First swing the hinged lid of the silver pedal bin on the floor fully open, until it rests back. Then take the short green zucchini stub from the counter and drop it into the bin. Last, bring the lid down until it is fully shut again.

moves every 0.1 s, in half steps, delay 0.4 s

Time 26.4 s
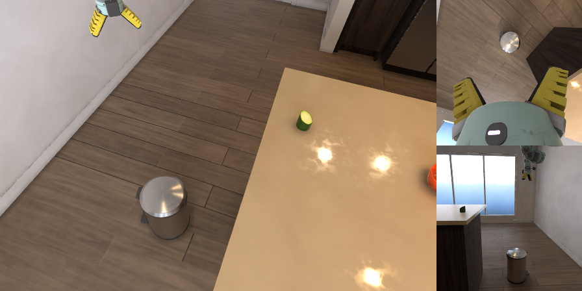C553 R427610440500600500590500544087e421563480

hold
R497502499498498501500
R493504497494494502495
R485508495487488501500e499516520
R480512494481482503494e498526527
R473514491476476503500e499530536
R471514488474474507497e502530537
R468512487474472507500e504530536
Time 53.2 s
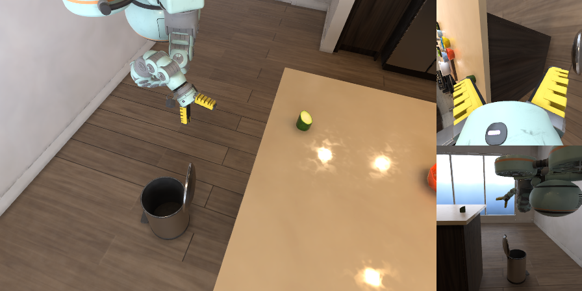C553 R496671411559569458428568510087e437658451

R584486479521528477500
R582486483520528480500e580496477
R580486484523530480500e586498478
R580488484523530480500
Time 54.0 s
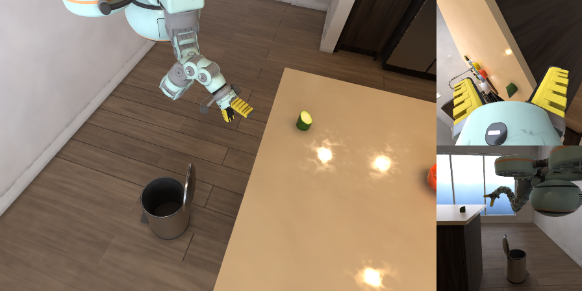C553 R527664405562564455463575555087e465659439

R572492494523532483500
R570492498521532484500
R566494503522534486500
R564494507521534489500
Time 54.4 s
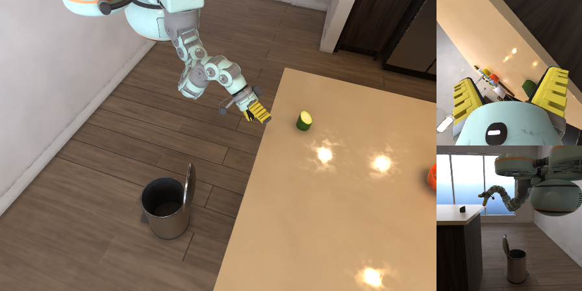C553 R543664402560566455481567572087e484658438

R560492512521534489500
R556492517521534489500
R549496521522534490500e576474549
R545494526522534490500e573470551
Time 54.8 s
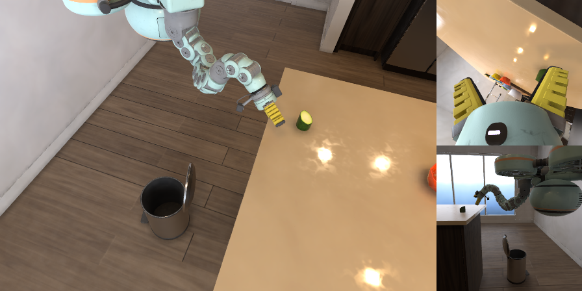C553 R557662403557568453505554584087e501656442

R541494531523534492500
R538492533523534492500e562466548
R535494537525532494500e560456557
R532494539525532494500e555448560
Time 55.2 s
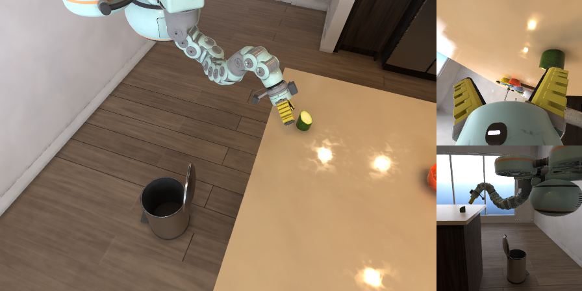C553 R568661406551571452528539588087e517652450

R528494544526532496500e546452549
R526494545527532497500
R522494543527530497500
R521494541525526498500
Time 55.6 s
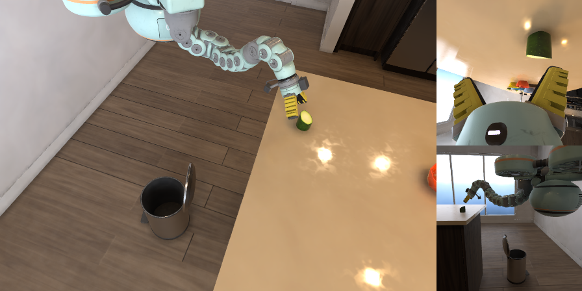C553 R576660413544577454549522584087e530645461

R515492531519520500500
R508496521514514500500
R504496510
hold
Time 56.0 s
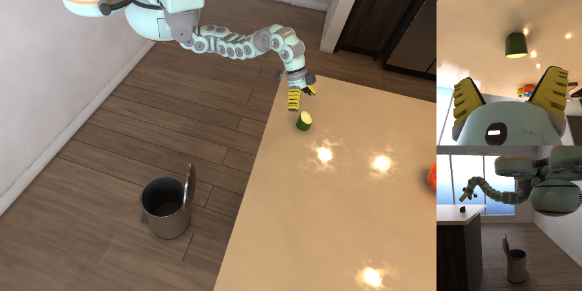C553 R581659422537584460567506574087e538635469

hold
hold
R503512498501500502500
R507528493502500503500
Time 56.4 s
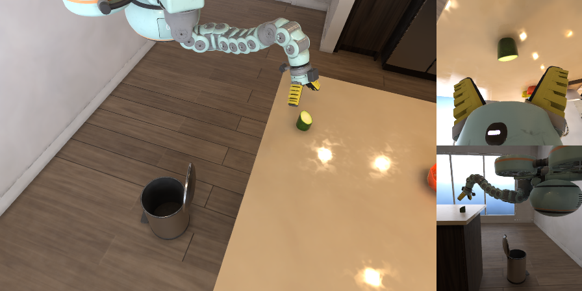C553 R583658426534587465573500568087e540630471

R510548486505500504500
R514560481505500504500e505526478
R513566480505500504500e504536473
R514564481502500503500e506540472
R514552484e503536475
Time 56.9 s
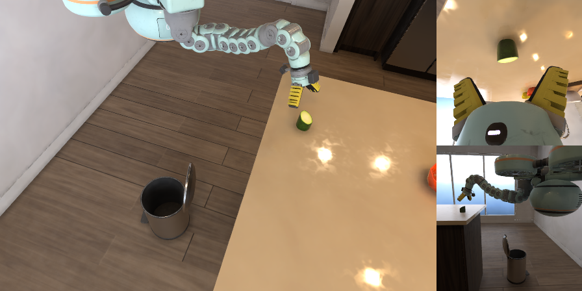C553 R583660425532588465573500568087e540631471

R514542484500500500477e503528482
R510536489
R506518494
R502510496
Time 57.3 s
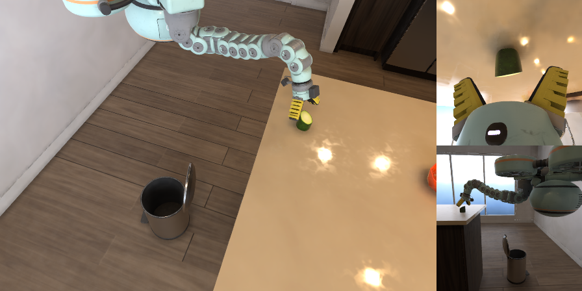C553 R587674422529590468573501568087e542637465

hold
hold
R500498500499500498460
R500500500499500498460
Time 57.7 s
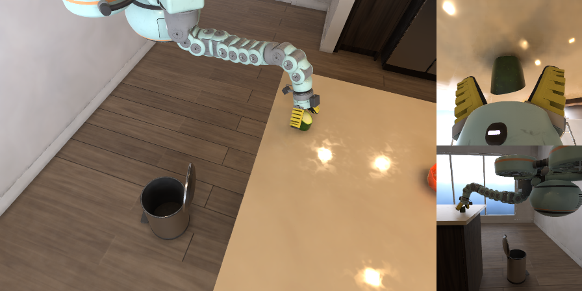C553 R589680420529590468573501568077e542640463

R500502500500500500460
R501502502501500502460
R501500502501500502490
R501502502500500500490
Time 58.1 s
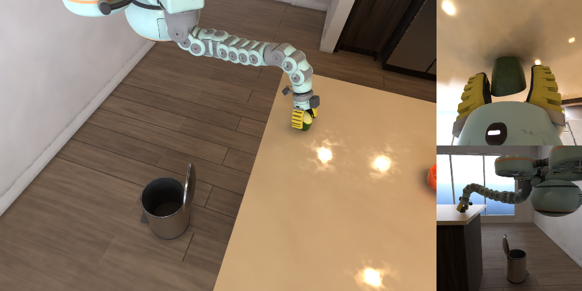C553 R589680420529590468573500568061e542640463

R500502500500500500490
R500502500500500500490
hold
hold
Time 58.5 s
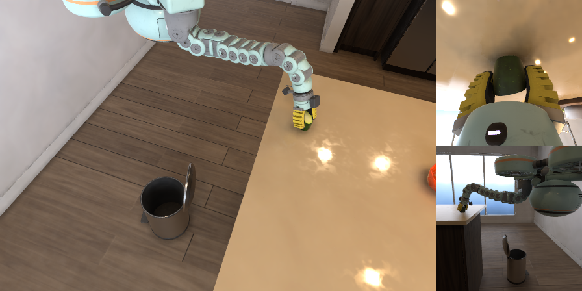C553 R589680420529590468573501568048e542640463

hold
hold
R497494499500496496500
R496484498496494490500
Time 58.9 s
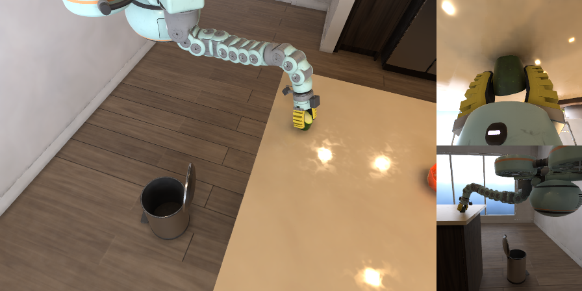C553 R589680420529590468573500568047e542640463

R488472493491490482500
R481460489489486476500e461528501
R462456482489482471500
R446454478491480470500e411530469
R424462470488478474500e387542439
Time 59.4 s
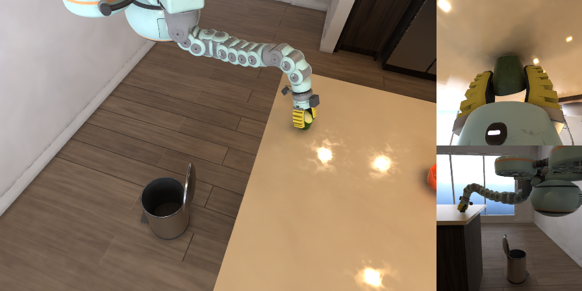C553 R588679420533589468572499570047e541642463

R411472469490478478500e368540420
R402486470496480483500e361536413
R398500475501484490500e368532420
R394512480503486493500e374530436
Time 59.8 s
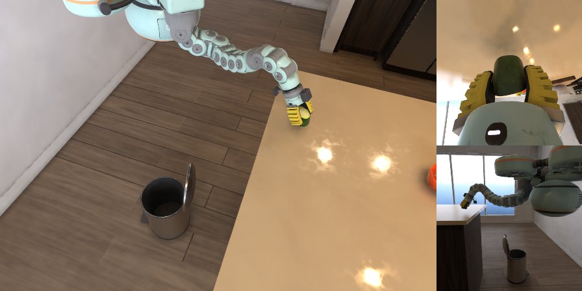C553 R581670416552579467563492578047e529649460

R392520483502488496500e381530451
R390528485503492498500e385526469
R389532486501494502500
R390538487500496504500
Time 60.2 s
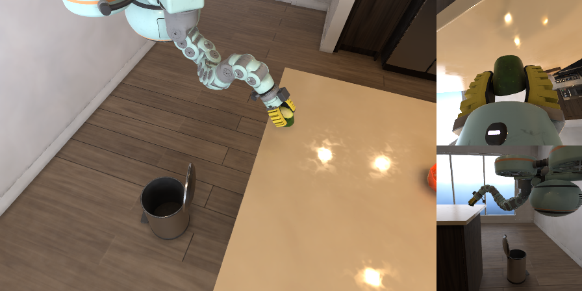C553 R563667411565570470551490586047e504656444

R390544492502496506500
R391550493502496506500
R394552497500496507500
R396558500499496510500
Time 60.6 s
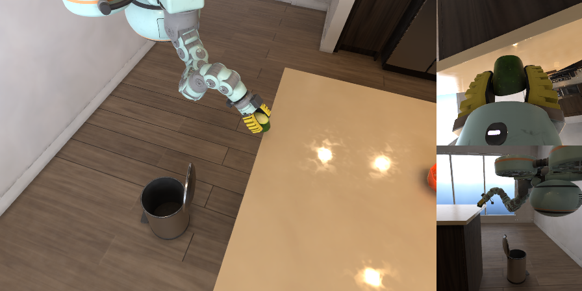C553 R539673407566570475545490589047e475662437

R398560501499498510500
R400560502499498510500
R401562504499498510500
R402562506498498508500
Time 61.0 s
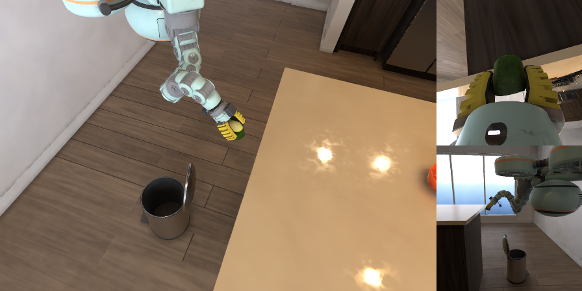C553 R520681406564573476543491590047e461667439

R403566508500500507500
R404566509500500507500
R405566511497500507500
R406566513497500507500
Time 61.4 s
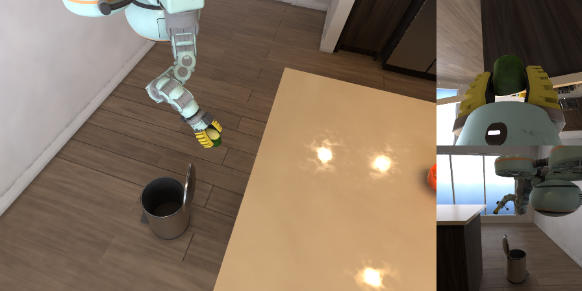C553 R500694406559577476542495591047e447673446

R407568514497502507500
R409566513
R407568514498504504500
R408568516496504505500
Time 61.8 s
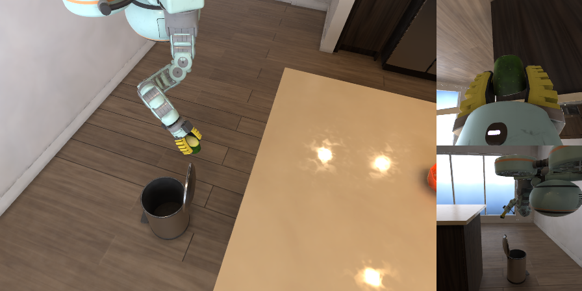C553 R478709408555580476542499591047e434682457

R408568516495504508500
R411568517495504508500
R414566514496504509500
R428556513496504509500
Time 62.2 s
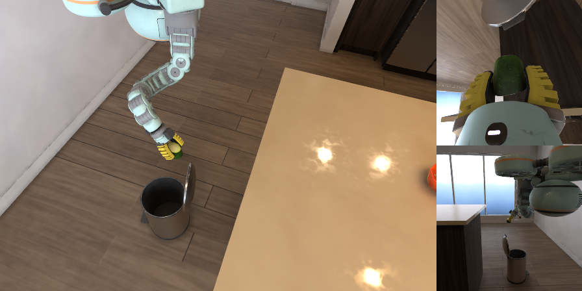C553 R460722410553581473543501590047e428689465

R447540510
R470522505499502506500
hold
R499500498
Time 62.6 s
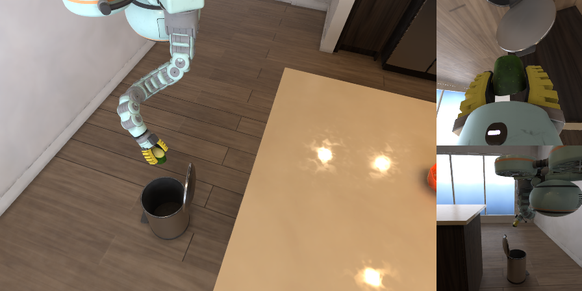C553 R444734412549582470545506589047e426693468

hold
R500500500
hold
R500504500
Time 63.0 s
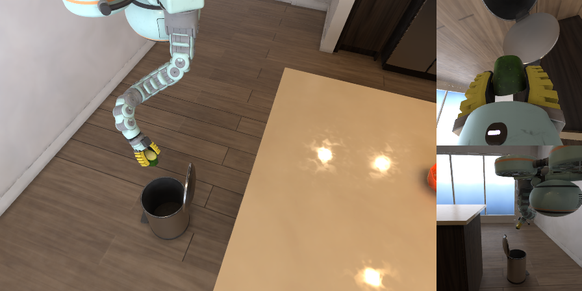C553 R436740414546583468546508588047e425694469

R500510500e500508500
R500518500e497516499
R500528500e497526499
R500536500e497538499
R500542500e498546501
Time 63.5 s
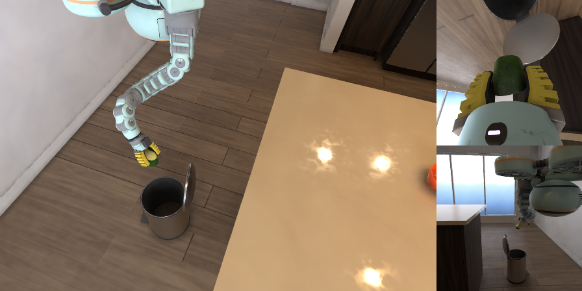C553 R436741414546583468546508588047e425695469

R500548500e503548498
R499554498e503548498
R500554500e502550499
R498548501500500500500e500548500
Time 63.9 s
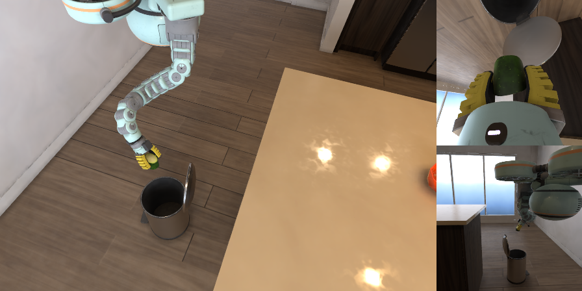C553 R436747414545583468546508588047e425699469

R500548500e500550500
R500550500e502550499
R500550500e500550500
R500548500e500550500
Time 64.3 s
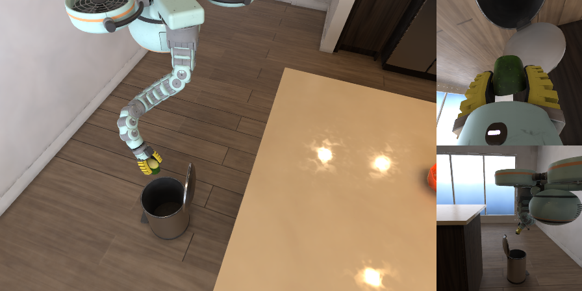C553 R436758414546583468546508588047e425709469

R500548500e500550500
R500548500e500548500
R500548500e500550500
R498548501e500550500
